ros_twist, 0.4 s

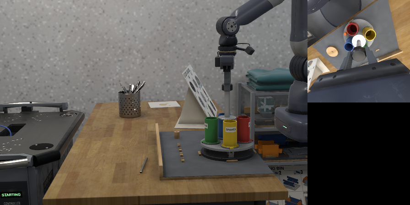R 389 61 268, 0 0 -100, 26 97 0, 41. Base. Camera 752 1704 534, -5 -98 -19, -100 6 -3

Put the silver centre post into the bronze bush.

twist: {linear: {x: 0.000, y: 0.001, z: -0.012}, angular: {x: 0.00, y: 0.00, z: 0.00}}
gripper: {position: 0.031}
cmd_vel: {linear: {x: 0.000, y: 0.000}, angular: {z: 0.000}}
